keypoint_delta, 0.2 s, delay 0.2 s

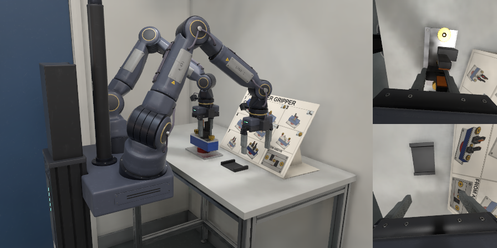R 262 376 1135, -1 100 0, 84 1 54, 110. L 84 375 1336, 0 100 0, 86 1 51, 36. Base. Camera 1326, 0 24 97, 100 0 0

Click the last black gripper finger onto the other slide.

R500500500 L500488501509500505492500495 B500500500
